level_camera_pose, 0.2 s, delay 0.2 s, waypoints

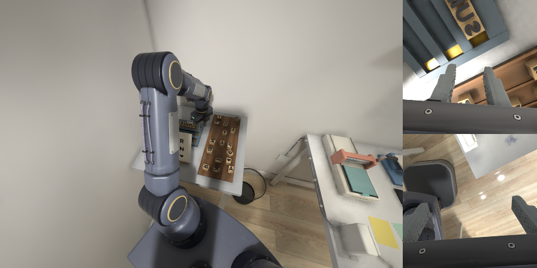R 530 249 -60, 0 100 0, 81 0 -59, 110. L 2 612 531, 0 100 0, 76 0 66, 36. Base. Head 36 52. Camera 1483, 0 79 62, 100 0 0
R632562235500600500581500441110 L500653383500600500576500566036 B500500500 E500500

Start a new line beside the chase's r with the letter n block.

L505653378500600500592500540036 E499500
